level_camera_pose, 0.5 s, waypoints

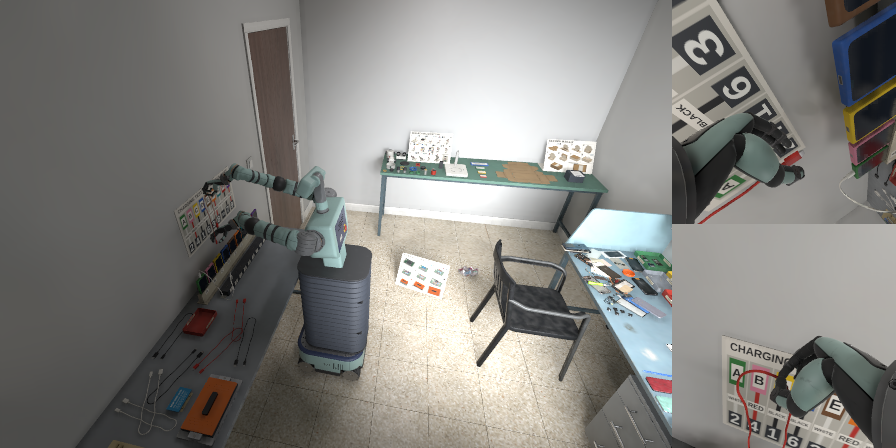R -689 839 1534, -36 76 -53, -93 -23 30, 0, tips 15 32 90, 16 43 91, 6 37 54. L -691 1118 1516, -21 31 -93, 98 0 -22, 28, tips 13 -19 105, 18 -60 105, 4 -60 105. Base. Camera 2147, -1 55 83, 100 1 0
R328710634464576447407477530000t500500500i500500500m500500500 L327780629479531407598500478028t500500500i500500500m500500500 B500500500

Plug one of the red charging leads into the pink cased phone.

R328710634463576447407477530000t500503499i501497498 L327780629479531407598500478021t500495500i500502500m499502500
